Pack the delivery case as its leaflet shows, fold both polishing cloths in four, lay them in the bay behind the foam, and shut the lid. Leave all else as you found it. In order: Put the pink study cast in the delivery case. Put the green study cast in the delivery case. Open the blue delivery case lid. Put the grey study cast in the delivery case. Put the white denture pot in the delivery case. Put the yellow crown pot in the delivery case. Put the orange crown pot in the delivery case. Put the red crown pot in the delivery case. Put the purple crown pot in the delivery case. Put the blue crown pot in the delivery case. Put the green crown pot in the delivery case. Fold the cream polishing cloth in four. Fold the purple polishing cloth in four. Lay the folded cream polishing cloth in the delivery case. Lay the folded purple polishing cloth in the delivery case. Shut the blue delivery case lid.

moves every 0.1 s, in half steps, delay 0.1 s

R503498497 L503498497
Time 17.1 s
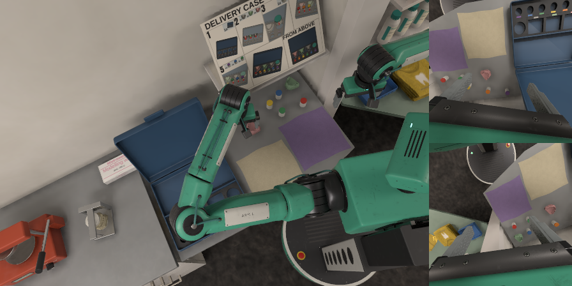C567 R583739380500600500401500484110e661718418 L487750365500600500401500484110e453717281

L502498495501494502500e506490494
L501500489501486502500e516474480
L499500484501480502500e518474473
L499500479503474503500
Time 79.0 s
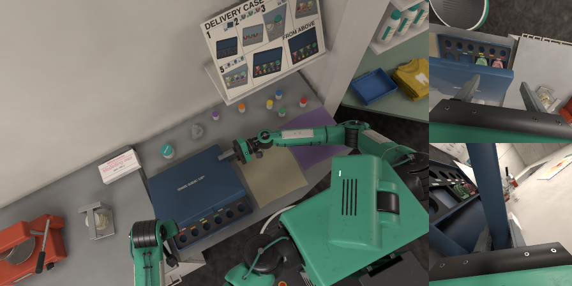C567 R462814356410500456478413544032e604808379 L425761276496600508410500456080e441720180

Le484546508
Le484542510
Le486544509
Le489540510
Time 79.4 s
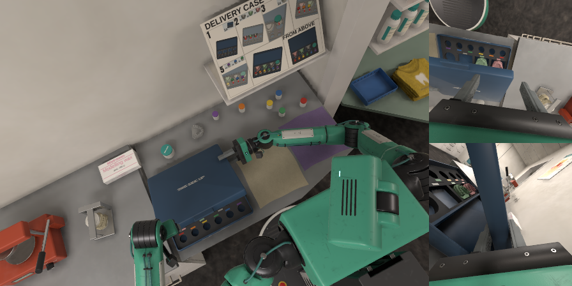C567 R462814356410500456478413544032e605808379 L425761276496600508410500456080e438730182

Le488546513
Le482558517
Le477574525
hold
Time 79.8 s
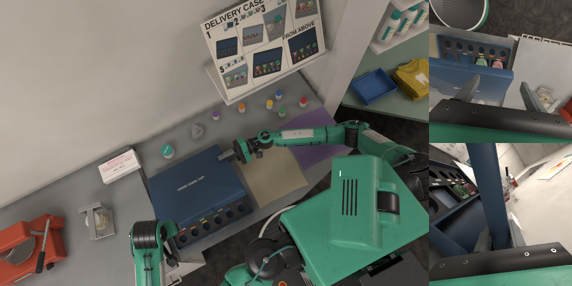C567 R462814356410500456478413544032e604808379 L425761276496600508410500455080e436736184

hold
hold
hold
hold
L505500521500504500500
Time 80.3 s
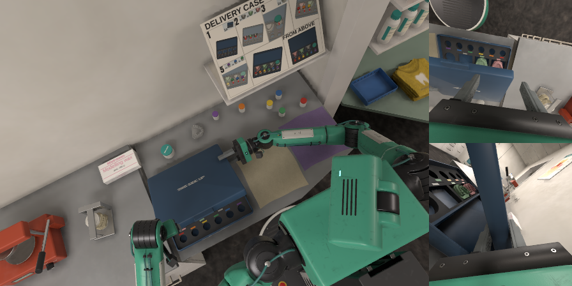C567 R462814356410500456478413544032e604808379 L425761276496600508410500456080e434741186

L508502548500508500500e464470531
L510504571500510500500
L512506585500510500500
L512510589503510501500
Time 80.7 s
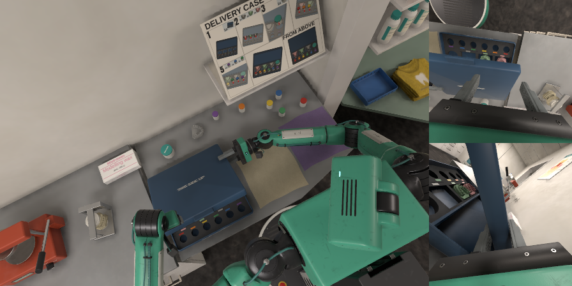C567 R462814356410500456478413544032e604808379 L426762288497600507408500461080e424735197

L513514586503512501500
L514516584500512500500
L512518583500512500500
L511520581502512499500
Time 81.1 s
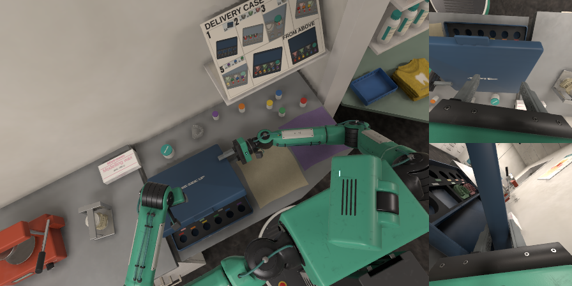C567 R462814356410500456478413544032e605808379 L428766307497600508405500469080e413732216

L511520581503512501500e469490581
L511520581503512501500e475490581
L512522578502510499500
L512524576503506501500
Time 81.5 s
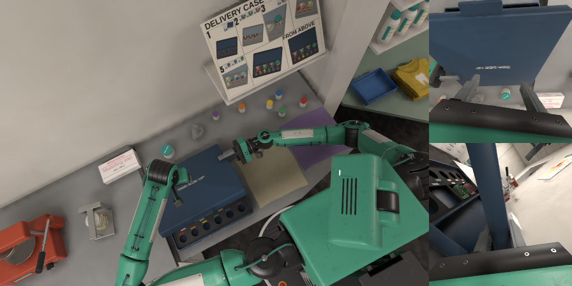C567 R462814356410500456478413544032e605808378 L430771325498600509402500478080e407731234

L512528576503504501500
L512532576503504501500
L512536576503504501500e495506576
L511542575504504501500e496506573
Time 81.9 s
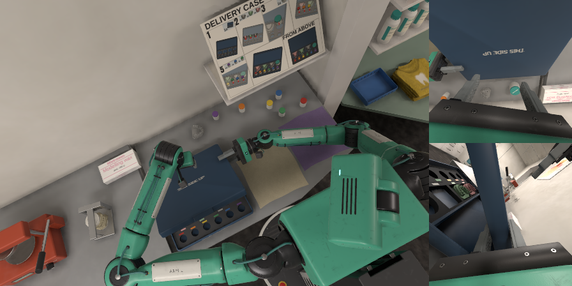C567 R462814356410500456478413544032e605808378 L432777341498600509402500481080e404732248

L511544575
L510548573503502501500
L508552573503504501500
L508552571504504501500
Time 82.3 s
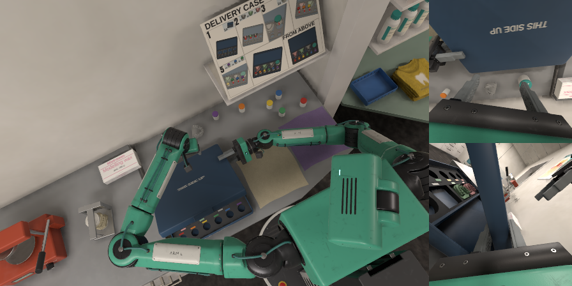C567 R462814356410500456478413544032e605808378 L434788358498599511401500484080e404734264

L505552570504504501500
L502552567503504501500e513520563
Re496500501 L501552565503504501500e515518562
L501554563
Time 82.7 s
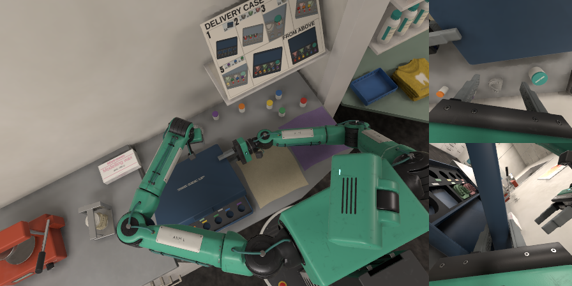C567 R462814356410500456478413544032e605807378 L435800374499599512401500487080e407739279

L498554562503500501500
L496556563
L496560561
L495562559
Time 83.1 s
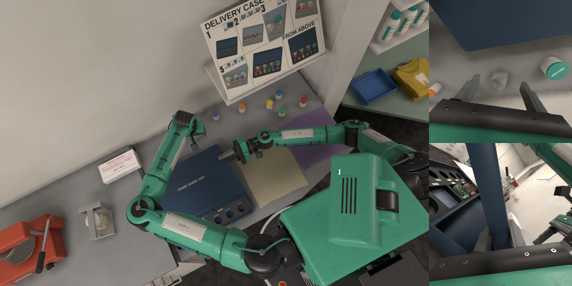C567 R462814356410500456478413544032e605808379 L435813388499599513401500488080e411745292

L493560553
L495548542e526520544
L497532528
L498512513
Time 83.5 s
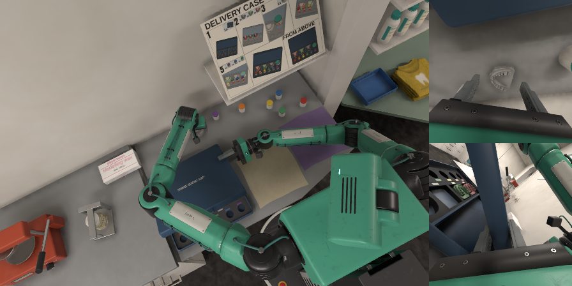C567 R462814356410500456478413544032e605808379 L434826400499599513401500488080e417752303

hold
hold
hold
hold
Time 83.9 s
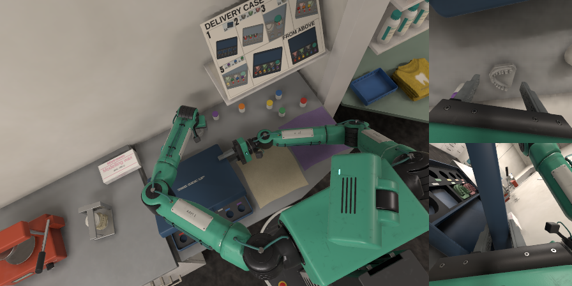C567 R462814356410500456478413544032e605808379 L433828402498599514401500488080e418752305

L500498500
hold
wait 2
L501510502498500501500
L500524506496500499500
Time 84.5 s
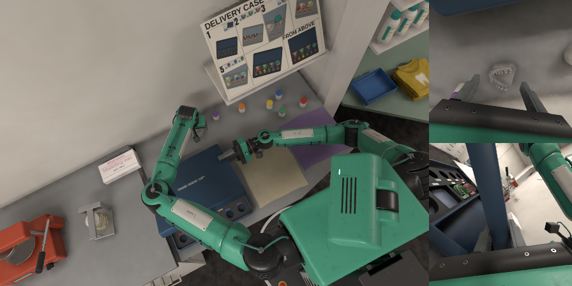C567 R462814356410500456478413544032e605808379 L433829402498599514401500488080e419753305

L501536508496500499500
L501540508496500499500
L500532506496500499500
L499520504496500501500
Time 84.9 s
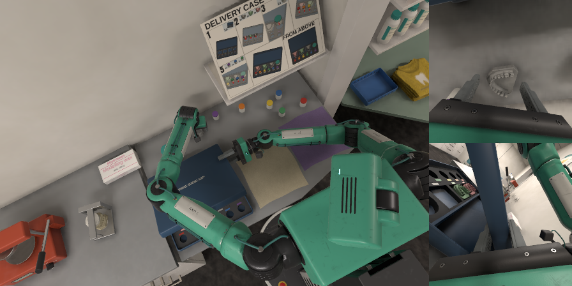C567 R462814356410500456478413544032e605808379 L432837404499599510401500488080e422757309

L501510502498500501500
L502502499
hold
hold
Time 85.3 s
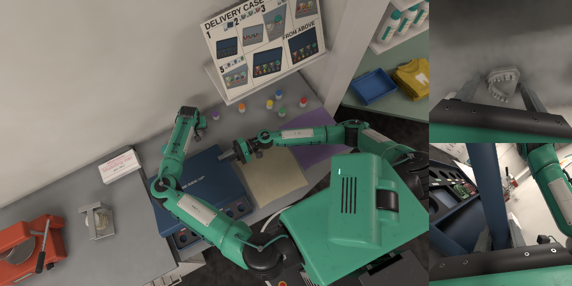C567 R462814356410500456478413544032e605808379 L432839404499600509401500488080e423758310

L502498499500500500493
hold
hold
L501496497500500500493
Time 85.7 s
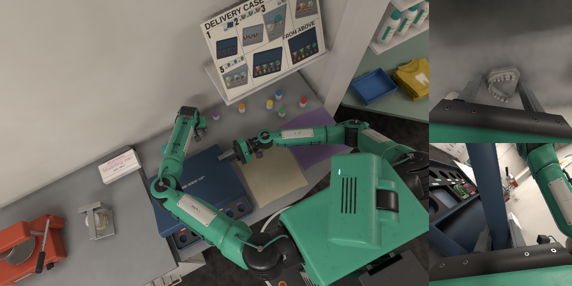C567 R462814356410500456478413544032e605808379 L432839405499600509401500488073e423758310

hold
L502498499501500502493
hold
L502498499500500500493
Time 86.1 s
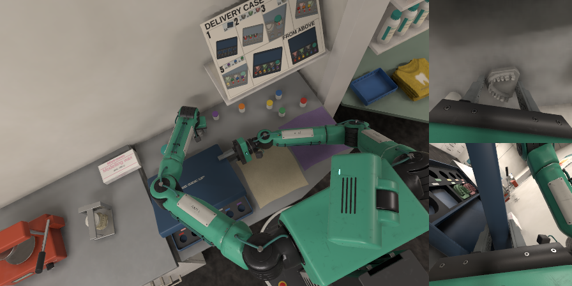C567 R462814356410500456478413544032e605808379 L432839404499600509401500488061e423758310

hold
hold
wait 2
L503476497
L504450494
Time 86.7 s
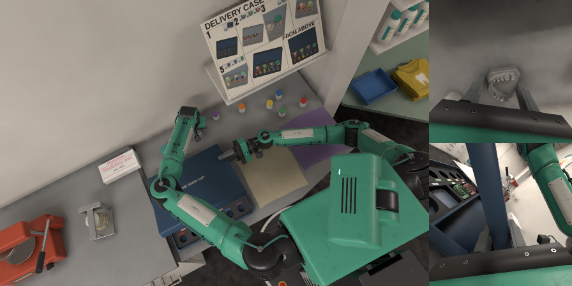C567 R462814356410500456478413544032e605808379 L432839404499600509401500488060e422757310

L505428490e485464493
L507420483e483458487
L507418477500502500500e480462479
L506422468500506500500e479466476
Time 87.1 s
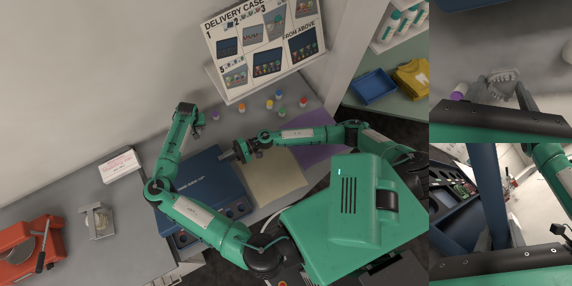C567 R462814356410500456478413544032e605808378 L433823402499600509401500488060e418748305

L506428458498506501500
L505430447500506500500
L506434439499508498500
L506436432497508499500
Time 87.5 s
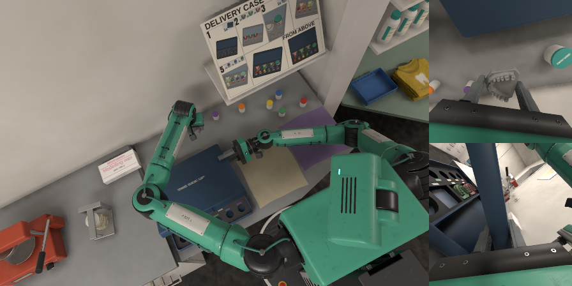C567 R462814356410500456478413544032e605808379 L434809393499600509400499492060e413743298

L508440432498508501500
L506440432500508500500e480472443
L506442432499510498500e482470443
L504442433499514498500
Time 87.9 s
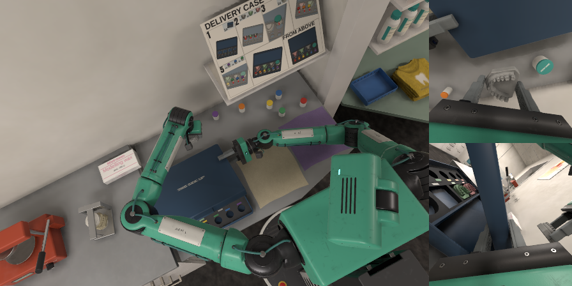C567 R462814356410500456478413544032e605808379 L435796378499600509400499498060e408737284

L502442432498514501500
L499440430498514501500
L497442429500514500500
L494444428500514500500
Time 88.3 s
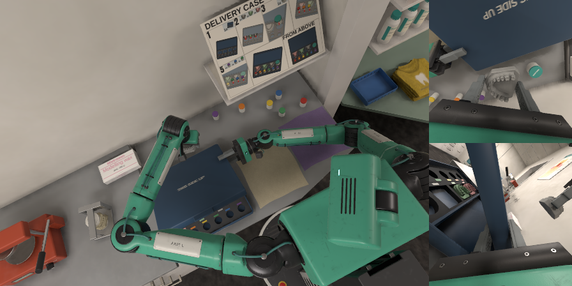C567 R462814356410500456478413544032e605808379 L435783363500600509400500509060e405732270

L493446426498514501500
L493450424497514499500
L493454424499514498500
L493460424500514500500
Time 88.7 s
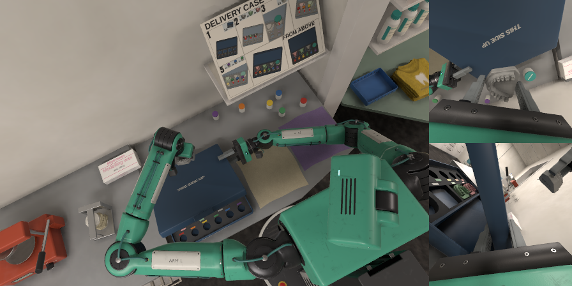C567 R462814356410500456478413544032e605808379 L432771345502600509402500521060e404730250

L492466422498514501500
L494472422498514501500
L496478421500514500500
L496480421500514500500
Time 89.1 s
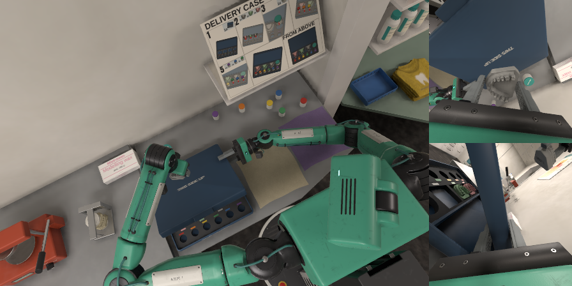C567 R462814356410500456478413544032e605808379 L431765330502600509405500530060e406730237

L495482419500514500500
L496484417497512499500
L496486417497512499500
L496488417500514500500
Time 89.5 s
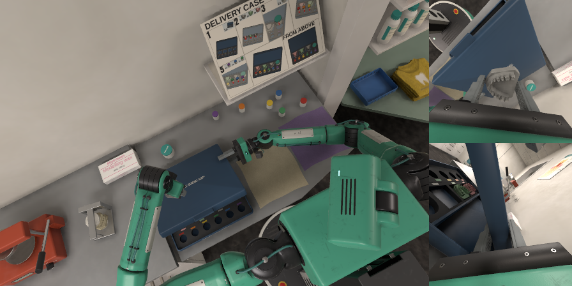C567 R462814356410500456478413544032e605808379 L429761312503600508408500539060e412732219

L498488414500514500500
L497490412498512501500
L497492412498512501500e553522427
L498492416500512500500
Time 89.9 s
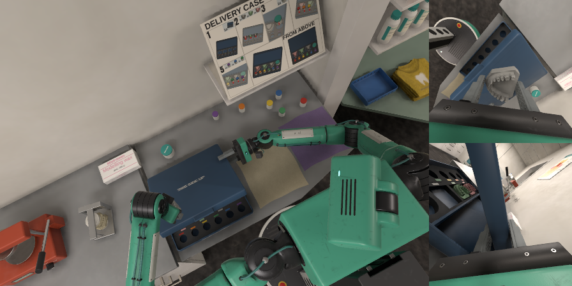C567 R462814356410500456478413544032e605808379 L428759290504600508413500550060e425736196

L498494433500510500500
L499498454498506501500e537494460
L500498477498504501500
hold
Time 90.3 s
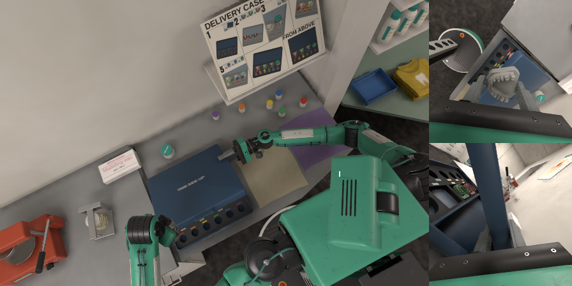C567 R462814356410500456478413544032e604808378 L427759277505600507417500555060e433736186

hold
hold
R498492507492500496500
R495488510487500494500
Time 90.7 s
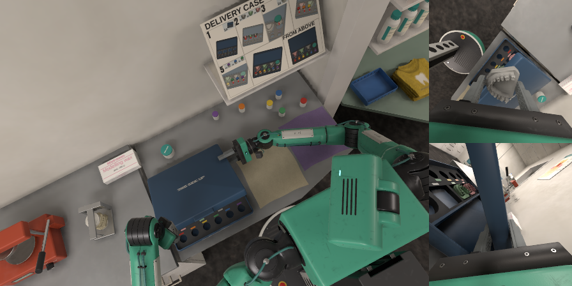C567 R462814356410500456478413544032e604808378 L427759277505600507417500556060e433736186

R494484513485500493500
R494482513483500493500
R494480515482500491500
R493480517480502490500
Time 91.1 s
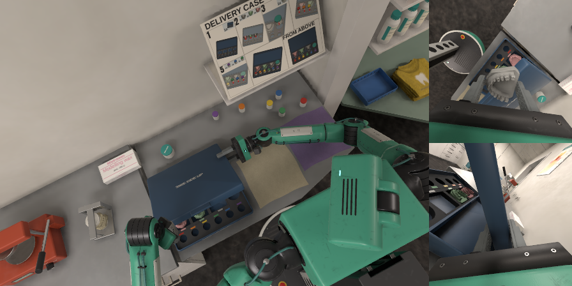C567 R461811358411500455473421554032e603804382 L427759277505600507417500556060e433736186

R491480518477502489500
R492480520477500489500
R490480520475500488500
R491482522475500488500
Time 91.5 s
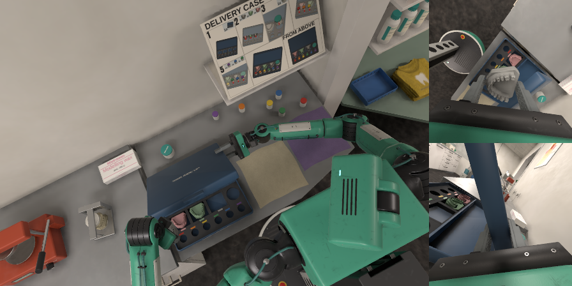C567 R459808361411500455467432565032e601801384 L427759277505600507417500556060e433736186

R490484525475502488500
R490484525472502486500
R490486525472500486500
R490488525475500488500
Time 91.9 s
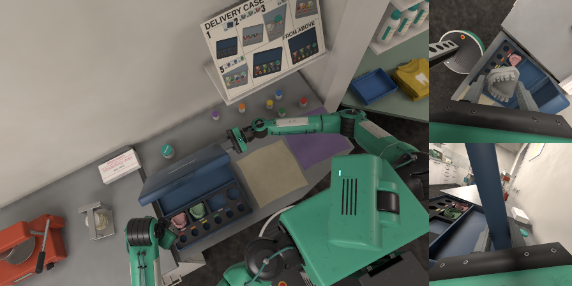C567 R457805366411500455461449577032e599797387 L427759277505600507417500556060e433736186

R490490525475502488500
R491490524476502487500
R493492522477500489500
R493494522480500490500
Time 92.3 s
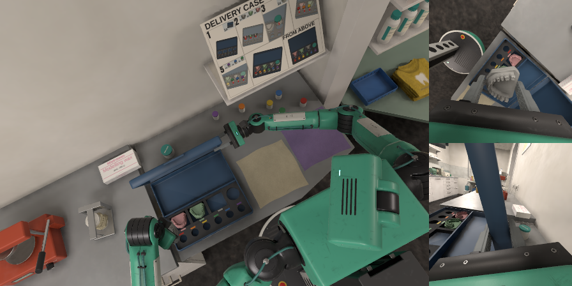C567 R454803372411500455457471586032e595793390 L427759277505600507417500556060e433736186

R496496518482500491500
R495496517482502491500
R496496514485502493500
R498496511487500494500
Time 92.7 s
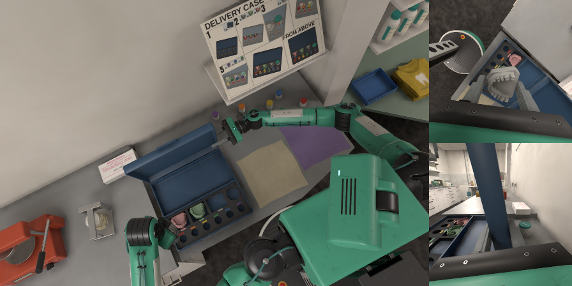C567 R452803376411500455456485588032e594791391 L427759277505600507417500556060e433736186

R502496506492500496500
hold
R504496501
hold
L504500501
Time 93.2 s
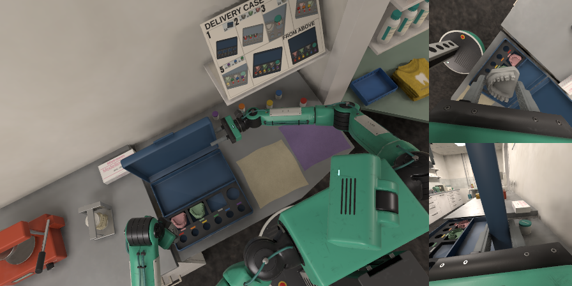C567 R451803377411500455456491589032e593790391 L427759277505600507417500556060e434737186

L512514511500504500500
L520532521500510500500
L527548529500514500500
L531558534502518499500
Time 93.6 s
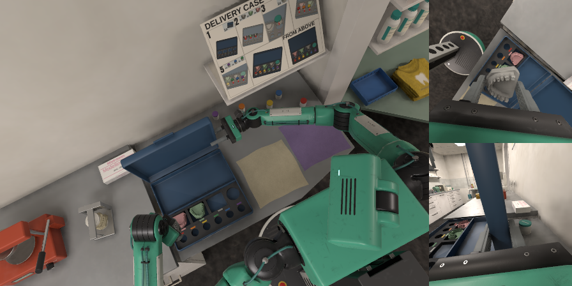C567 R451803377411500455456491589032e593790391 L430766281505600506421500561060e432735188

L531564536502518499500
L532564538501518502500e474496530
L535562539501518502500e468498536
L535560539502518499500e466496542
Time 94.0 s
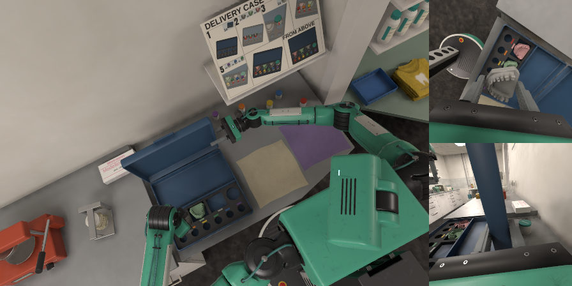C567 R451803377410500455456491589032e593791392 L436781290506600506430500572060e426734194

Re498494505 L532562538500518500500
L533562539500518500500
L533562539502518499500
L532562538503518501500
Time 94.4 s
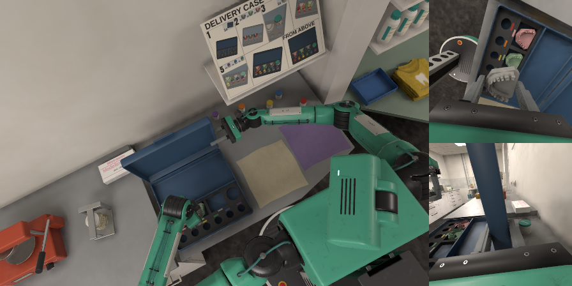C567 R451803377410500456456491589032e593790392 L443796299508600505441500581060e418733206

L534562537501516502500
L535562539500514500500
L533562539500510500500
L533560539500508500500
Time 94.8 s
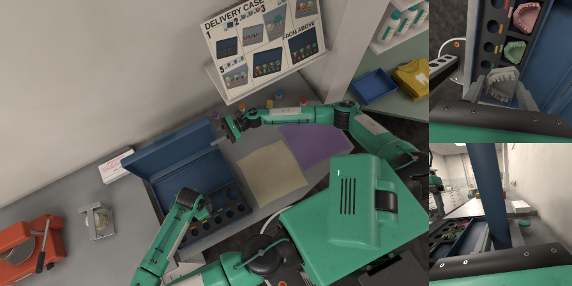C567 R451803377410500456456491589032e593790392 L450811308508600504450500587060e410736222

L533560539502508499500
L530558538503508501500e480520577
L525546529
L518528521500502500500
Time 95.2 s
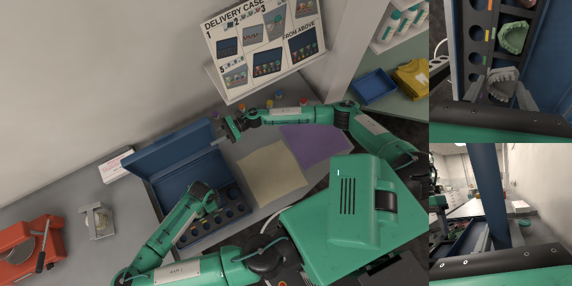C567 R451803377410500456456491589032e593790392 L455823315508600504455500589060e407740235

L509514507500502500500
L504502501
hold
hold
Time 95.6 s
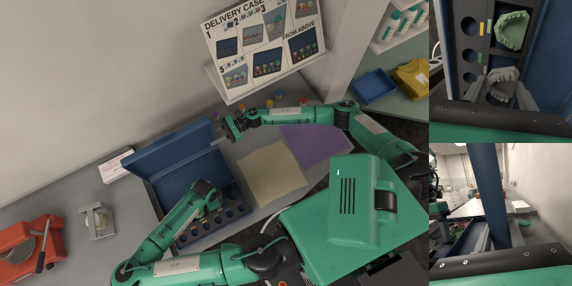C567 R451803377410500456456491589032e593790392 L457826317508600504456500590060e406741240

hold
L502502499
L502506499
L502508499
L501508497500498500500
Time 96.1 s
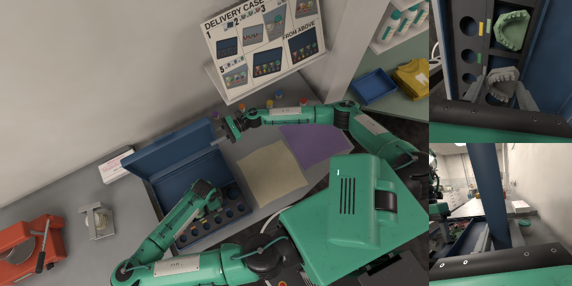C567 R451803377410500456456491589032e593790392 L456828317508600504456500590060e406742241

L501508497
L502508499
L502508499
L502508499
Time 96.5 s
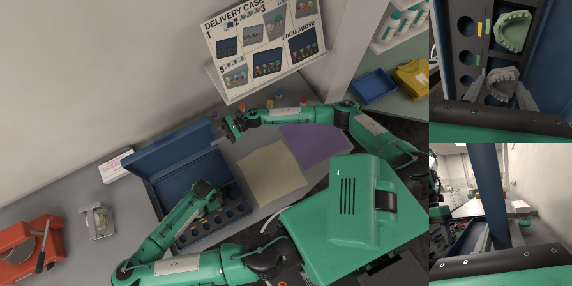C567 R451803377410500456456491589032e593790392 L456830317508600504455500589060e406743241

L504508499
L504508499
L504508499
L504508499
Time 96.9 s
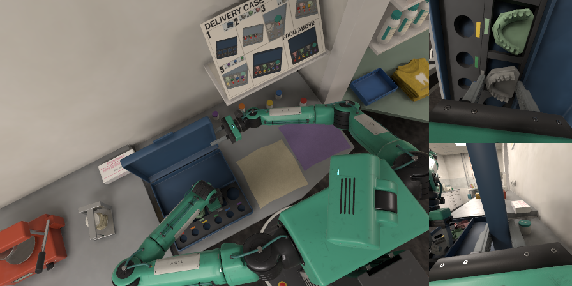C567 R451803377410500456456491589032e593790392 L456832317508600504455500589060e406743242

L504508499
L504504499
L502500499
hold
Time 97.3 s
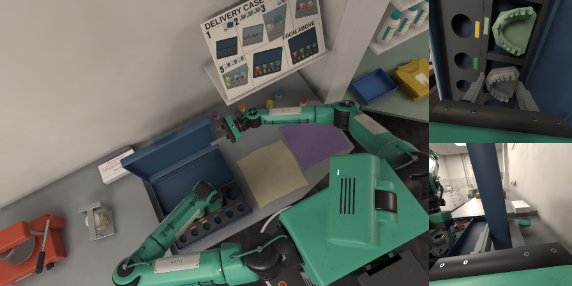C567 R451803377410500456456491589032e593790392 L456834317508600504455500589060e406744242

hold
L504496499500500500515
L506498498500500500506
hold
hold
